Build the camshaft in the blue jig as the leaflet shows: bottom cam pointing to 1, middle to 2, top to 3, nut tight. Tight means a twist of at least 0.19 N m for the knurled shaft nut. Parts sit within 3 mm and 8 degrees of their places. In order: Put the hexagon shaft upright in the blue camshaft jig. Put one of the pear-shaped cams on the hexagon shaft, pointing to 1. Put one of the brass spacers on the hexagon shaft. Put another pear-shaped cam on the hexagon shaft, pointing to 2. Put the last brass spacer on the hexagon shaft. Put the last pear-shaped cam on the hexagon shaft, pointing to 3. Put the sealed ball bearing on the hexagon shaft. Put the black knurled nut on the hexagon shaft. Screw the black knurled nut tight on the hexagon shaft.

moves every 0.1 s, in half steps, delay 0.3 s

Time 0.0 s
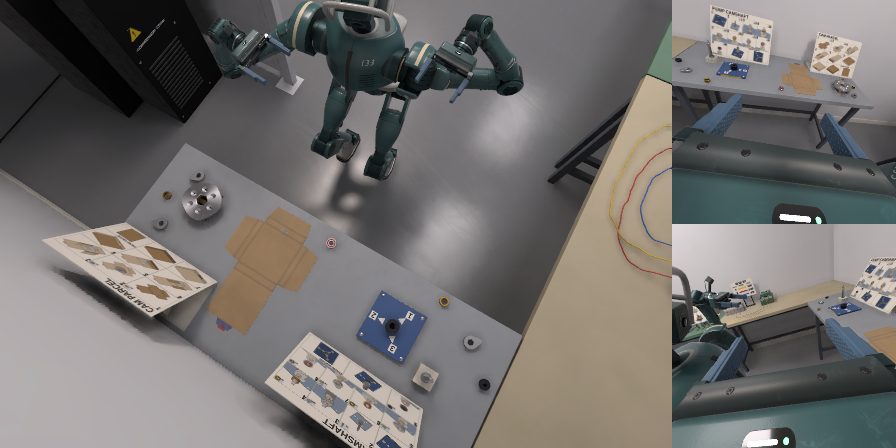C573 R444741440581507442442503418110e382805497 L558747421441529425421500561110e633792461

hold
R500498500 L500498500
R500490500e500490500 L500490500e500490500
R500480500e500480500 L500480500e500480500
R500472500e500472502 L500472500e500472502
R500464500e500464500 L500466500e500464502
R500456500e500456498 L500456500e501456496
R500450500e499450496 L500448500e502448491
R500452500e499452496 L500450500e501450496
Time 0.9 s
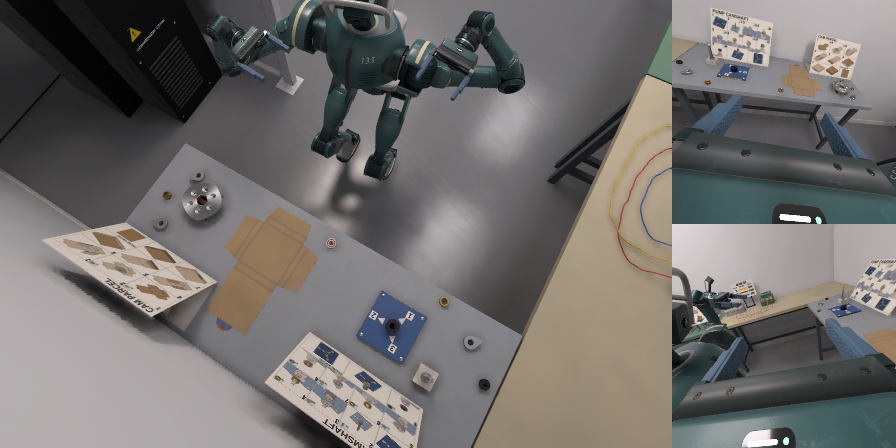C573 R444737440581507442442503418110e382801497 L558743421441529425421500562110e633788461

R500458500e500458498 L500458500e500456500
R500462500e500462500 L500464500e500464500
R500462500e500462500 L500462500e500462500
R500462500e500462500 L500462500e500462500
R500464500e500464502 L500462500e500464500
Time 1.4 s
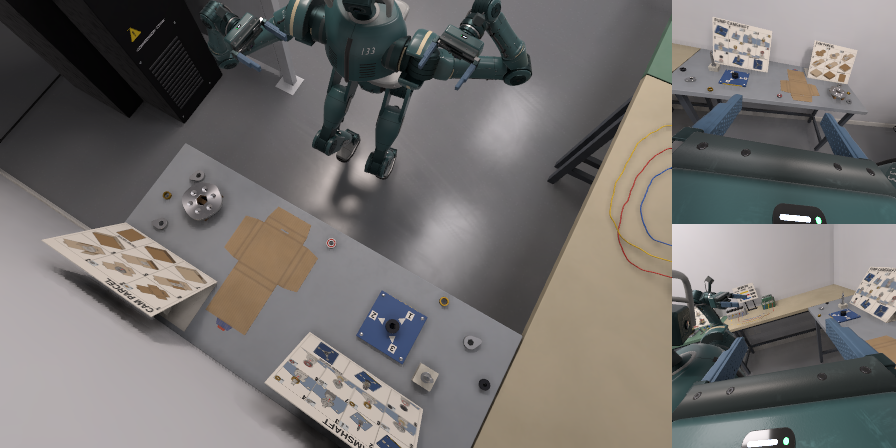C573 R444724440582507443442503418110e382789496 L558730421441530425421501561110e634775460

R500460500e500460502 L500460500e500460500
R500456500e500458500 L500458500e500458500
R500458500e500460500 L500460500e500460502
R500462500e500462502 L500462500e500462502
R500460500e500460500 L500460500e500460500
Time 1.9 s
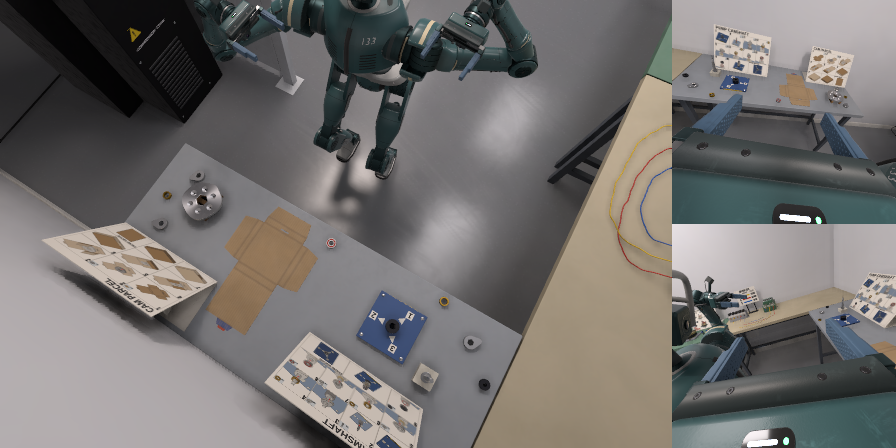C573 R444714440581507442442503418110e382778496 L558720421441529425421501562110e634764460

R500460500e500460500 L500460500e500460500
R500460500e500460500 L500458500e500458500
R500460500e500460500 L500458500e500458500
R500460500e500460500 L500460500e500462500
R500462500e500462500 L500462500e500462502
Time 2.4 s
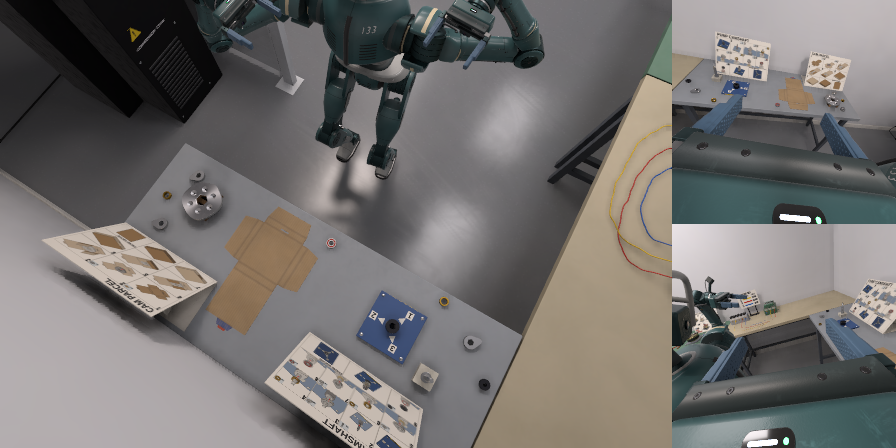C573 R444702440581507442442503418110e382767496 L558709421441530425421501561110e634753460

R500462500e500462500 L500462500e500462500
R500462500e500462502 L500462500e500462500
R500460500e500460500 L500460500e500460500
R500462500e500462500 L500462500e500462500
R500462500e500462500 L500464500e500464500
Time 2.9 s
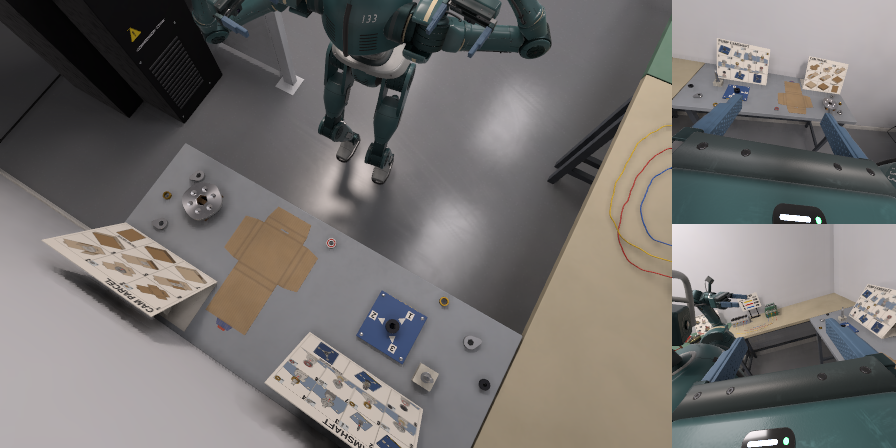C573 R444692440582507443442503418110e382756496 L558698421441530425421501561110e634742460

R500464500e500464500 L500464500e500464502
R500468500e500468502 L500466500e500466502
R500474500e503474503 L500474500e500474506
R500484500e503482505 L500484500e498486507
hold
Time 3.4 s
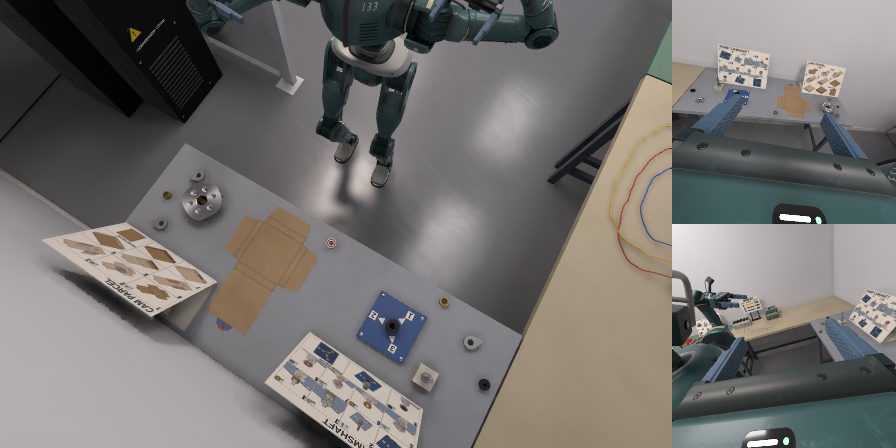C573 R444681440582507442442503418110e382746496 L558688421441530425421501561110e634732460

R500498500
hold
hold
hold
B501501500
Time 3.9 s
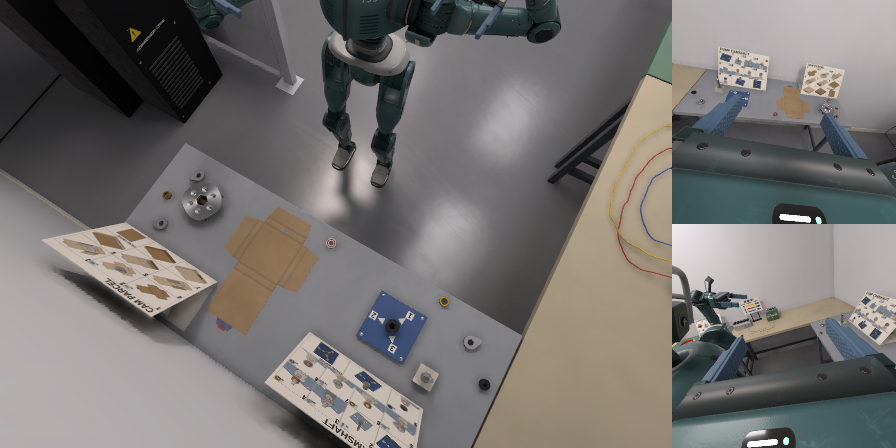C573 R444678440581507442442503418110e383742497 L558684421441529425421500561110e633729461

B504504501
B509508503
B515513505
B520517506
B524521508
B528524509
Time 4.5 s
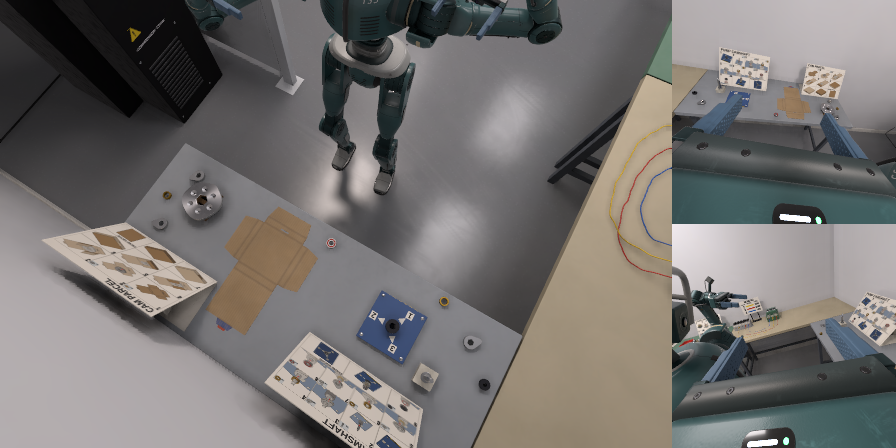C573 R444677438582507443442503418110e383742494 L559684419442529424421501561110e634729459

B531527510
B534530511
B537533512
B540535513
B542537513
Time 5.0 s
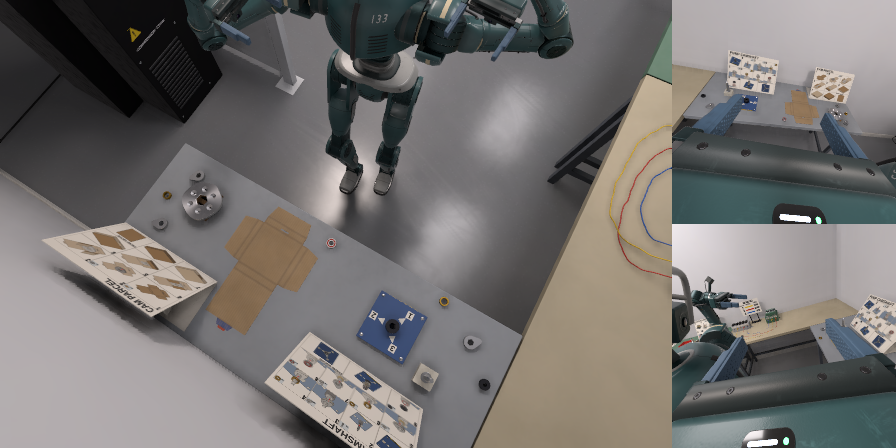C573 R451677418583507445445503417110e388742473 L566684403444529423419501559110e640729445

B543538513
B543538514
B543538514
B543538514
B542537514
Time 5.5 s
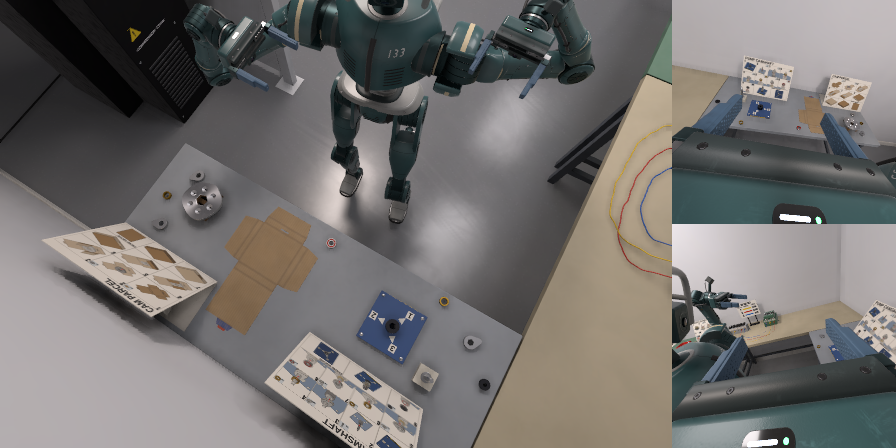C573 R463677387586507449449503414110e397742439 L578684377448530420416500555110e650729423

B540536513
B538534512
B536532511
B533528510
B529525509
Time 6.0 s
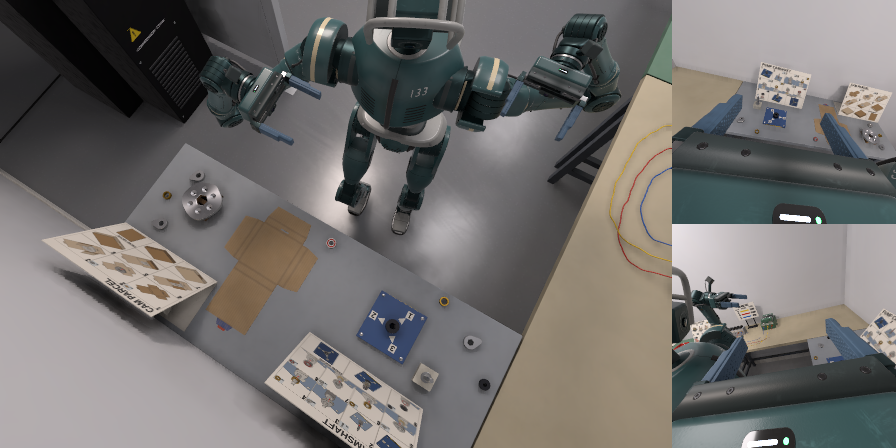C573 R477677355589507454454503411110e409742403 L593684351452530417414500550110e662729401

B525522508
B520518507
B516514506
B511510504
B507506502
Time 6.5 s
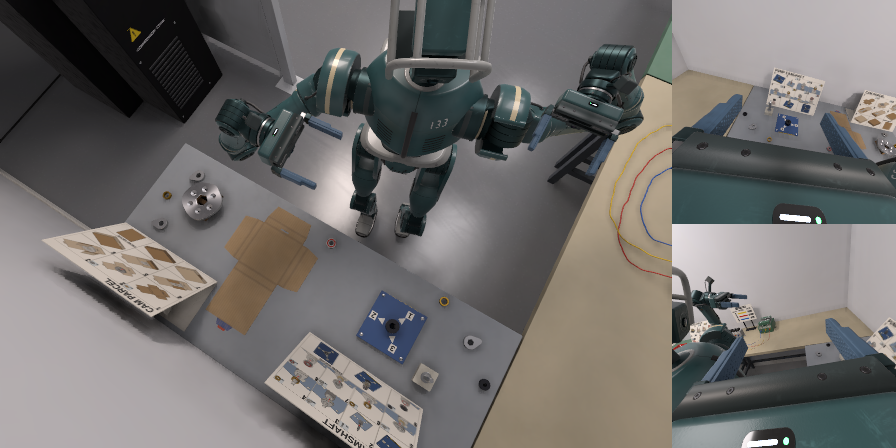C573 R488677331590507457457503410110e418742378 L604684332455530416412500547110e672729385

hold
hold
hold
hold
hold
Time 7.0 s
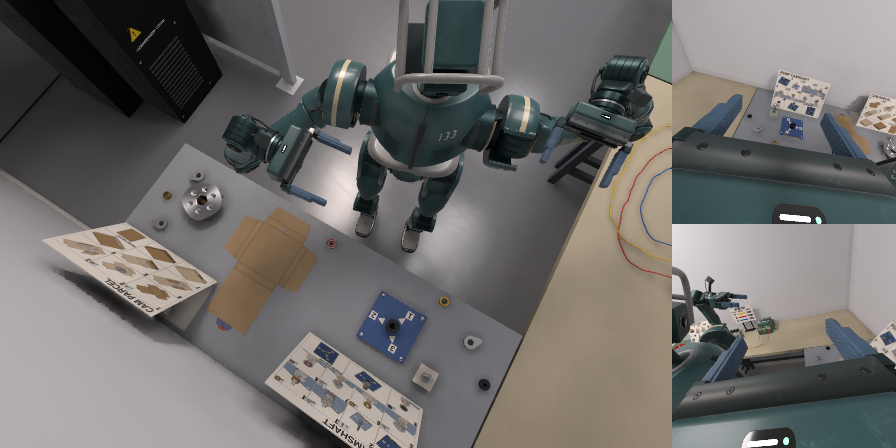C573 R492677324591507459458503409110e422742369 L608684326456530415411500546110e675729380

hold
hold
L504502468502502500460
L510506433504502498460
L512514409506504496460
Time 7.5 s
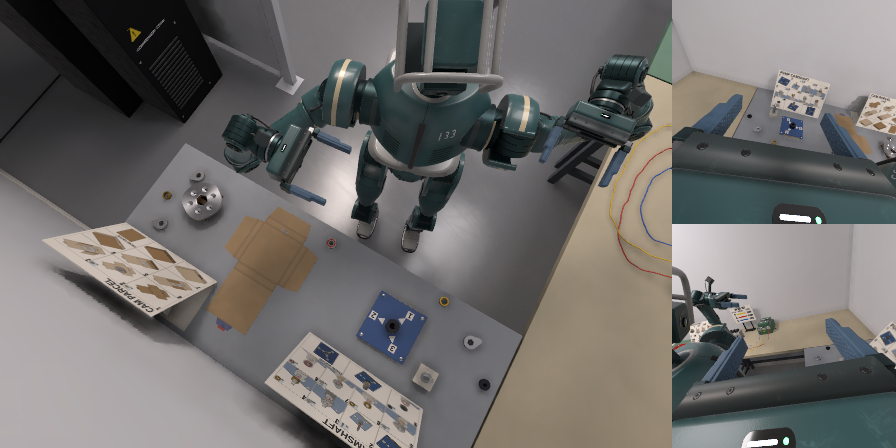C573 R492677324591507458458503409110e422742370 L608684327456529415411500546110e675729380

L509522397506504496460
L505530393506504498460
L501536394506504496500
L497542396506504496500e506480462
L491548398506504496500
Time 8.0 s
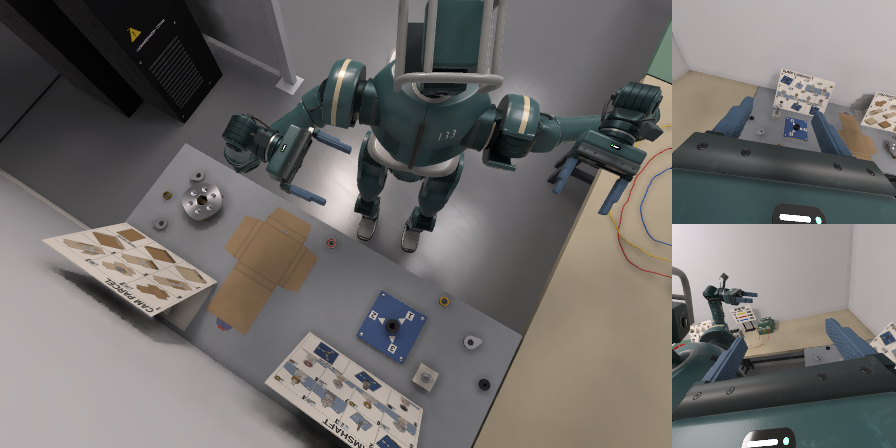C573 R492677324591507458458503409110e422742370 L610686309454534418413500549078e675726378

L488554403506506496500
L484562407508506495500
L478566411508504495500
L475572415508504493500
L471576422508506493500
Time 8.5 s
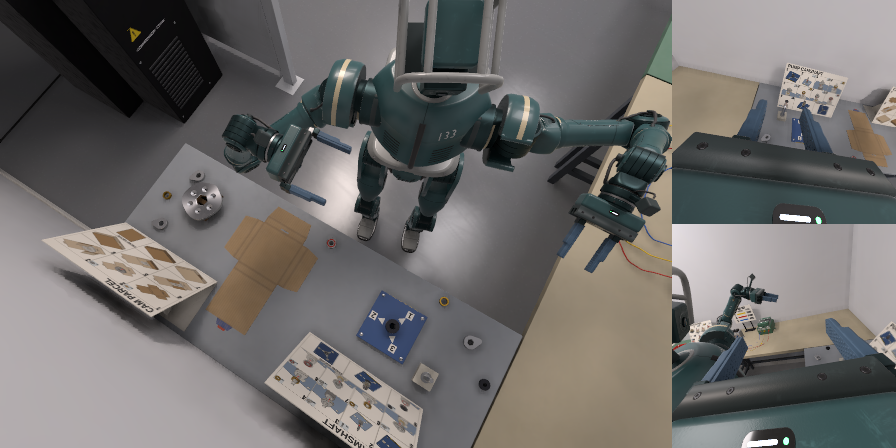C573 R492677324591507458458503409110e422742370 L609698281451541423415500553047e677720368

L467580426508506495500
L464584432508506495500
L460586436506506496500
L456588443506506494500
L455592449508506493500
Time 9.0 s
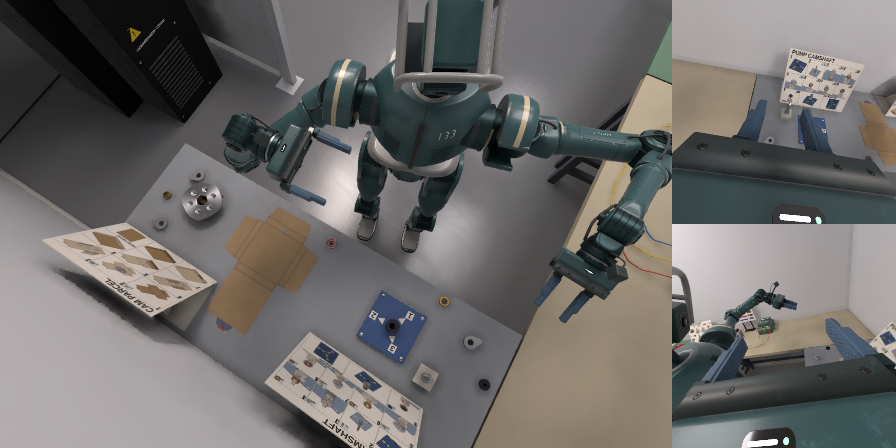C573 R492677324591507458458503409110e422742370 L602718258450549429418500558047e675716351

L453592453508506493500
L451594457508506495500
L450594463508506495500e466516438
L448596467508504493500
L444594470506504494500
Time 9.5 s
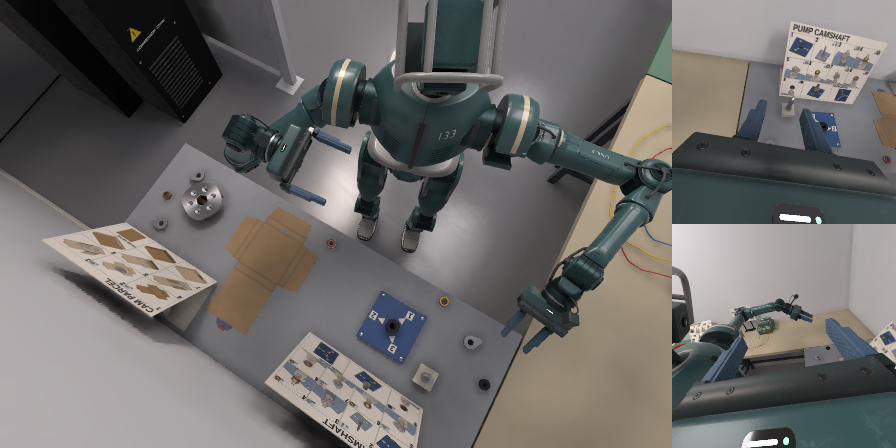C573 R492677324591507458458503409110e422742370 L590742243449557435422500562047e669718333

L444598474506506496500
L444596476506506496500
L445596480506504496500
L445592482506504496500e443530452
L447586481506504496500
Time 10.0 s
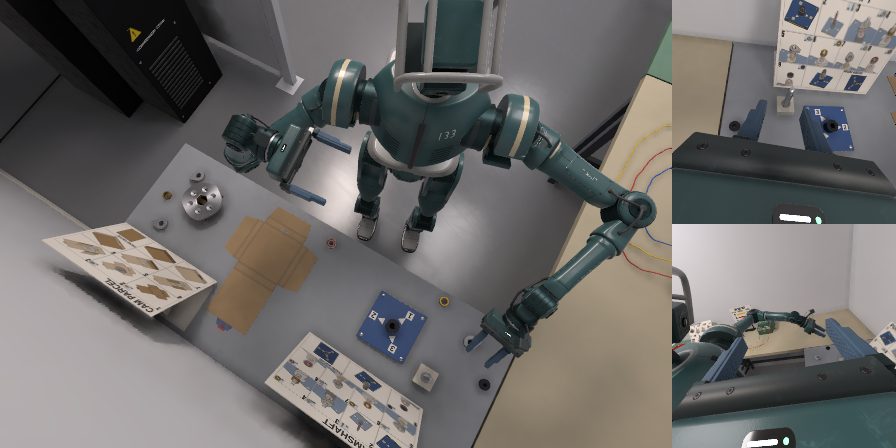C573 R492677324591507458458503409110e422742370 L576767234448563442425500566047e658724317

L457564481502504496500
L469546486502502498500
L485524491
L496508496
L500500500500500498500
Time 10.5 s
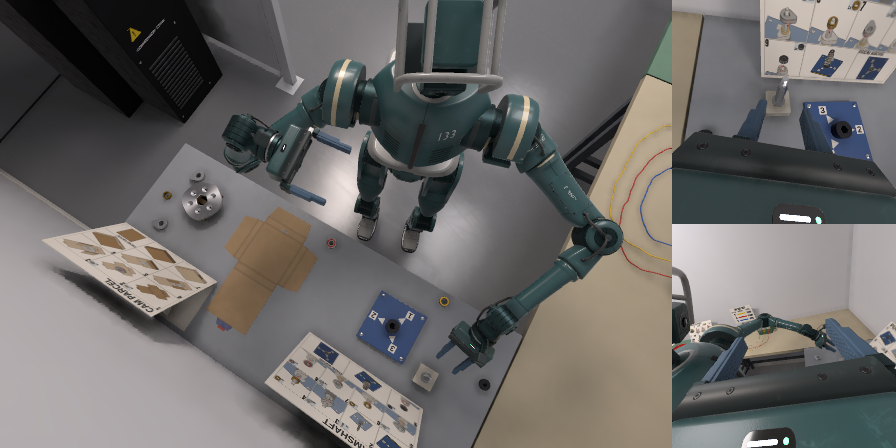C573 R492677324591507458458503409110e421742370 L562790228449568447428500570047e643733305

hold
L500500500
hold
hold
L491518481
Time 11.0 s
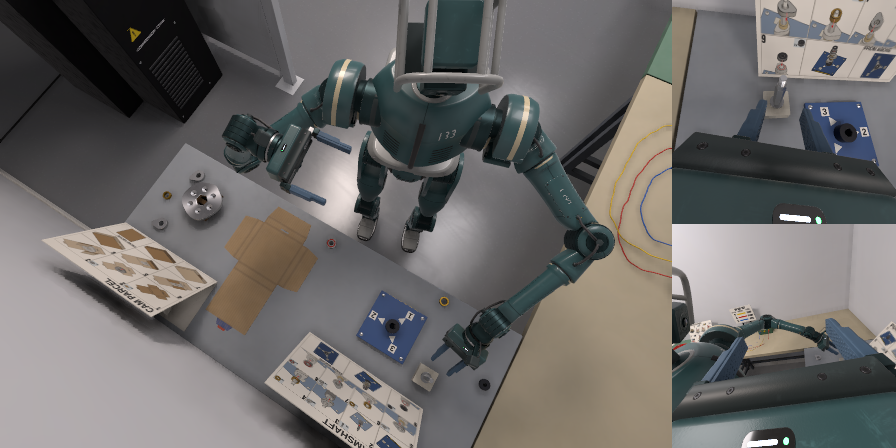C573 R492677324591507458458503409110e422742370 L560793227449569448428500570047e641735304

L482536463500498500500
L473546460
L474542464
L476534471
L481528479
L483522483500498500500
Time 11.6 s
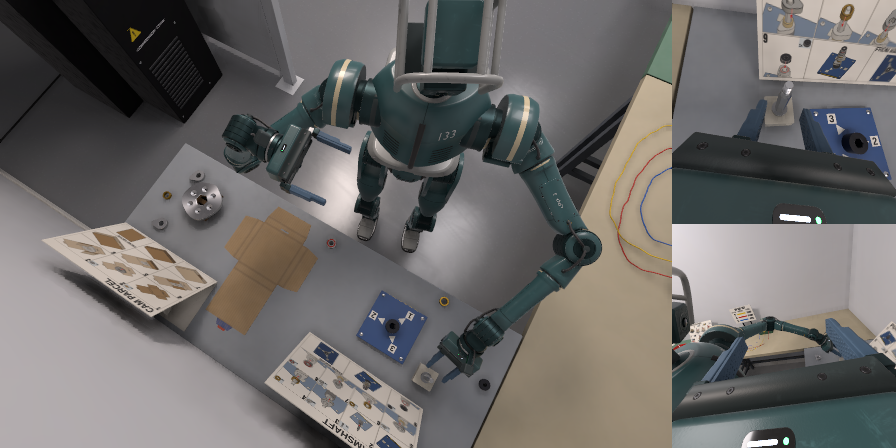C573 R492677324591507458458503409110e422742370 L556800221450569448428500569047e633738301

L487518487
L493510492
hold
hold
hold
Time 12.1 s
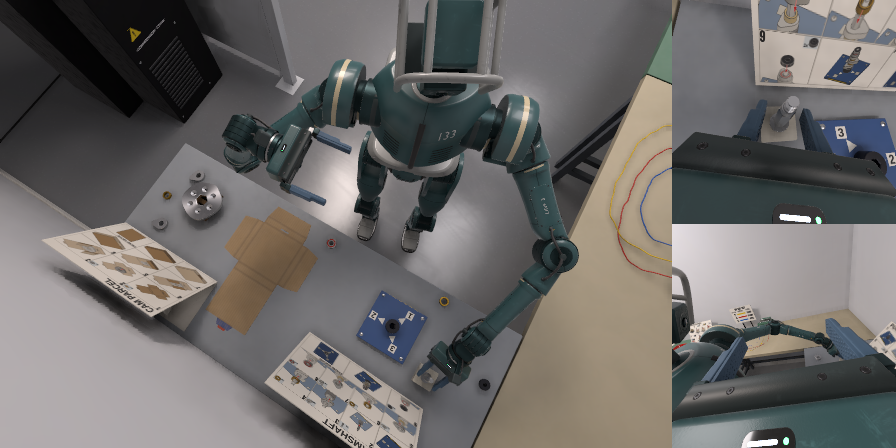C573 R492677324591507458458503409110e422742370 L551807215450569447428500569047e623743298

L500500500500500500460
L500500500500500500460
L500500500500500500460
L500500500500500500465
hold
hold
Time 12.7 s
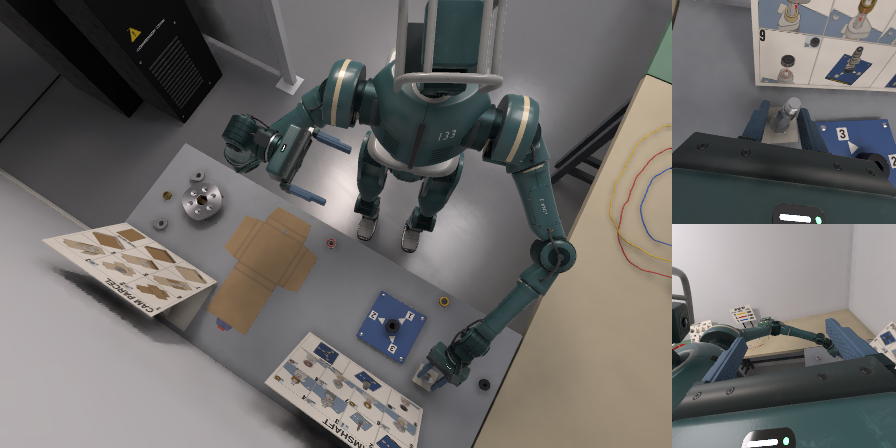C573 R492677324591507458458503409110e422742370 L551807215450569447427500569036e622743298

hold
hold
L500490500
L500472500
L500454498
L500446498
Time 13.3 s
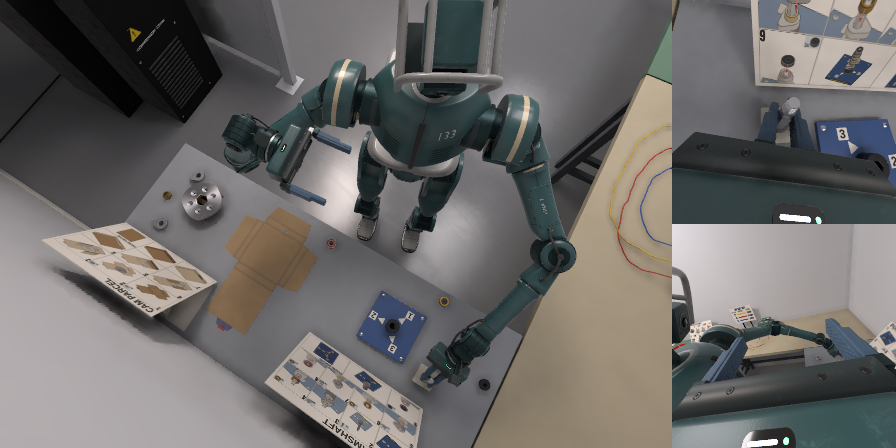C573 R492677324591507458458503409110e422742370 L551807215450569447427500569017e622743298

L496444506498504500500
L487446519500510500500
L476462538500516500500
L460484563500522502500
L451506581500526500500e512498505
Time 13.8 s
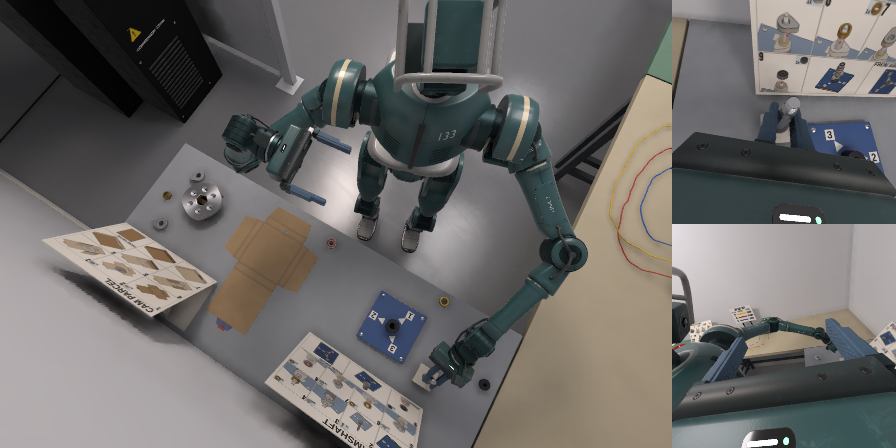C573 R492677324591507458458503409110e422742370 L550795216449569448429500570017e626738297

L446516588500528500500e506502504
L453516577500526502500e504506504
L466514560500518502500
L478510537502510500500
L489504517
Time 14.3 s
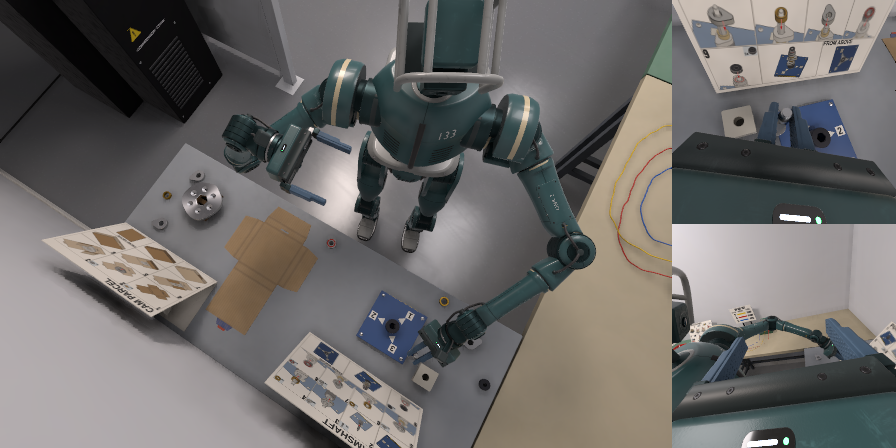C573 R492677324591507458458503409110e422742370 L538794234439568460446500584011e630736299

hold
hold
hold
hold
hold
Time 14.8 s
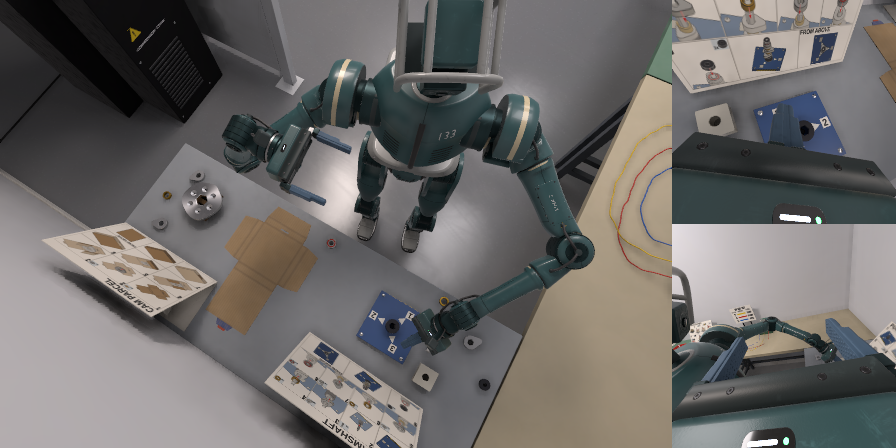C573 R492677324591507458458503409110e422742370 L534796241436568465452500587000e630737299

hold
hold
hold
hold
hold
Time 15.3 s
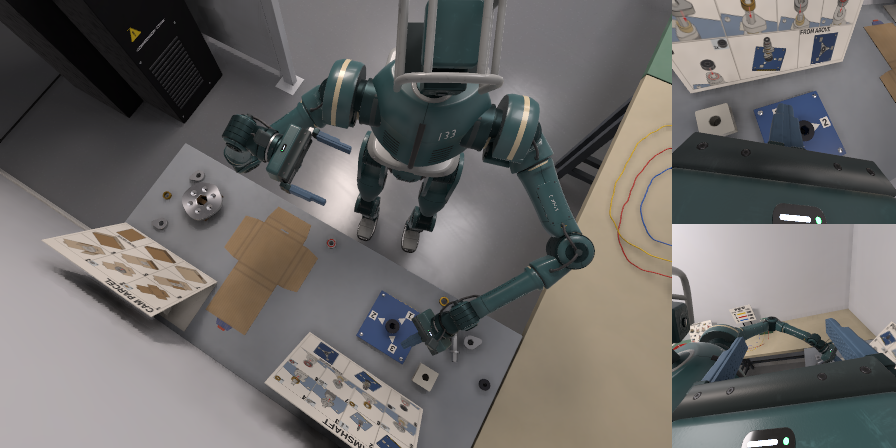C573 R492677324591507458458503409110e422742370 L535796241436568465451500587000e630737299

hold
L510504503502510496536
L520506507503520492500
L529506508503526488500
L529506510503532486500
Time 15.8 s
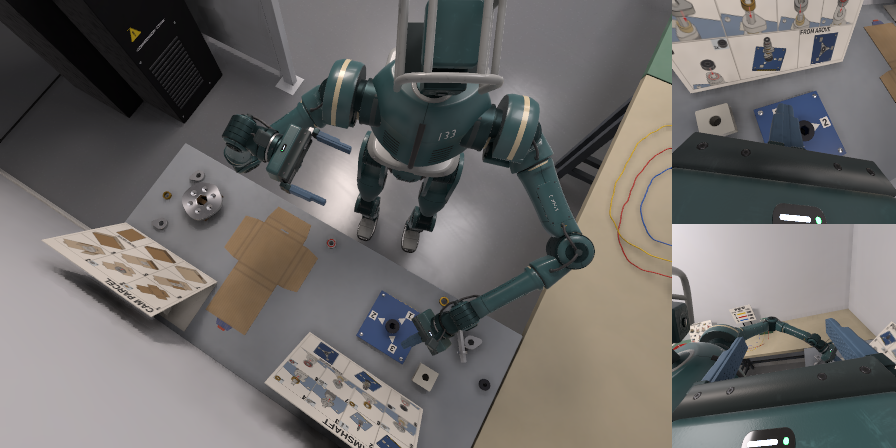C573 R492677324591507458458503409110e422742370 L535796241436569466452500588000e630737299

L529508512503534486500
L529508512503534486500
L529508512503534486500
L529508510503534486500
L529508510501534484500
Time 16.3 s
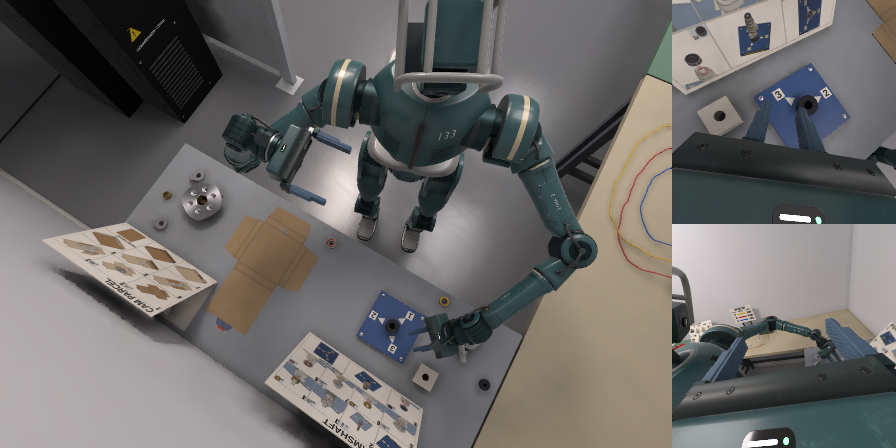C573 R492677324591507458458503409110e422742370 L542798244438577486478501598036e631737299

L527506510499534484500
L529506508499534484500
L529506508497534486500
L529508508497534486500
L529508508497534484500
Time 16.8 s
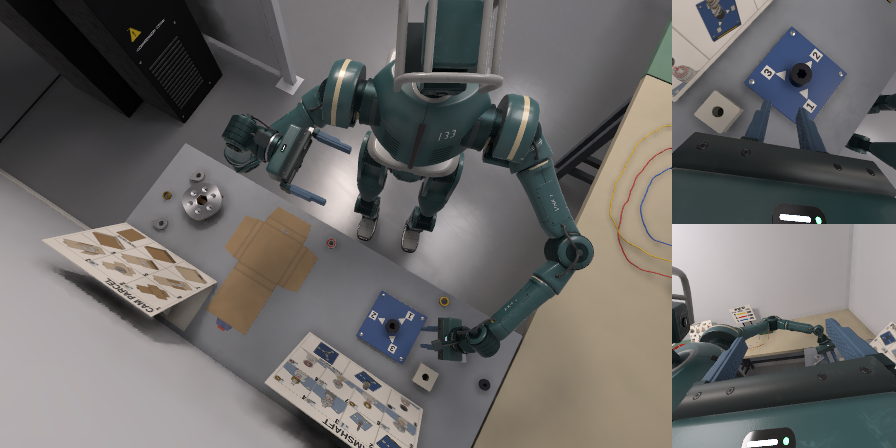C573 R492677324591507458458503409110e422742370 L550799247448585505510500599036e628736298

L526506506495534484500
L526506506493534486500
L528508506493534486500
L528508504493534486500
L526506504493532488500
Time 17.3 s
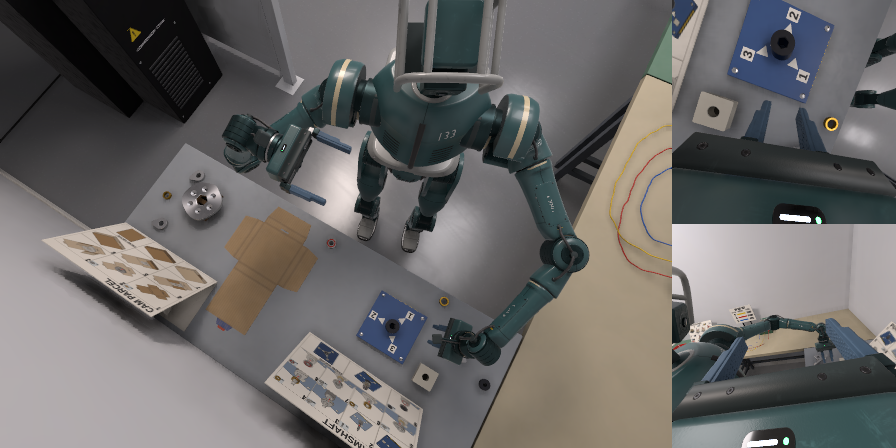C573 R492677324591507458458503409110e422742370 L558801249463592517542500591036e625735296

L526506504491534489500
L528506504489534489500
L528506504489534489500
L528508502489534491500
L526508502487534491500
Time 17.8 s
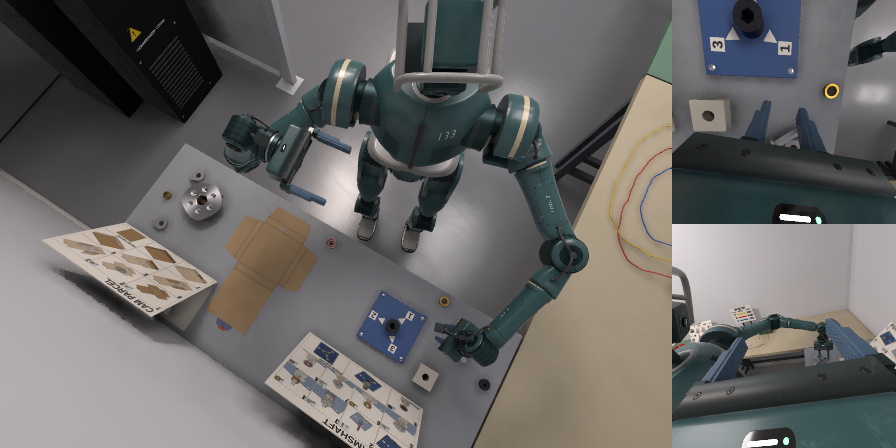C573 R492677324591507458458503409110e422742370 L565803250480596519568500573036e623733295

L528506502488532493500
L528506502488532493500
L526508502488534493500
L526510502488534495500
L526510500486534495500
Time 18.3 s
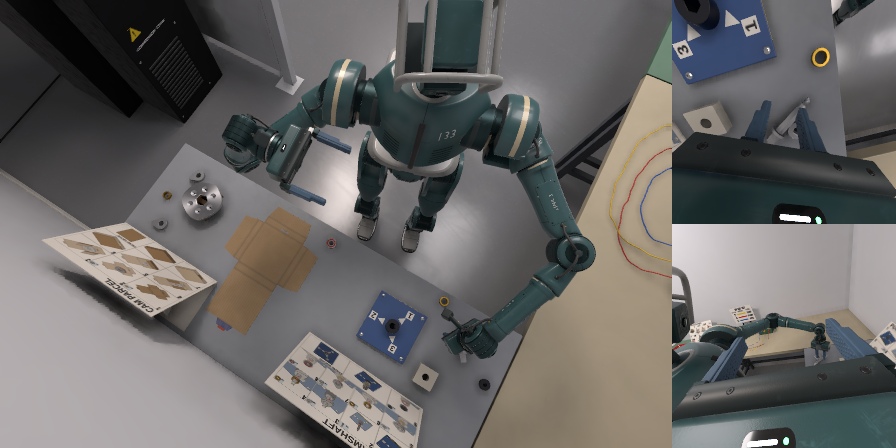C573 R492677324591507458458503409110e422742370 L573805251493599512588500548036e627731296

L528512500486534497500e525492510
L526514500486532497500e525492510
L524516500488530497500
L516514501490524499500
L508512499492516501500
